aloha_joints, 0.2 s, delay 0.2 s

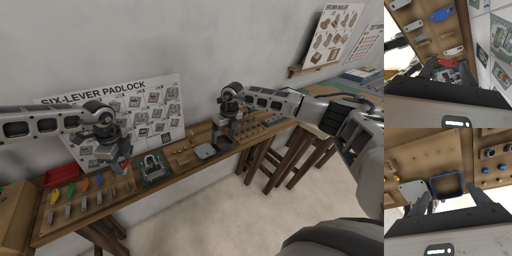R joints 66 58 -74 86 -102 85 -157, 475 -355 55, 0 0 -100, 6 -100 0, 91. L joints 97 13 -117 76 -77 67 -60, 499 51 68, 0 0 -100, 88 -48 0, 55. Torso joints 405. Base. Camera 117 -36 488, 70 -32 -64, -42 -91 0
[1.685, 0.222, -2.037, 1.322, -1.339, 1.175, -1.049, 0.50, 1.157, 1.019, -1.294, 1.504, -1.782, 1.476, -2.734, 0.83, 0.405, 0.000, 0.000, 0.000]

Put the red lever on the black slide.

[1.647, 0.084, -1.959, 1.278, -1.379, 1.229, -1.653, 0.45, 1.157, 1.019, -1.294, 1.504, -1.782, 1.476, -2.734, 0.83, 0.405, 0.000, 0.000, 0.000]
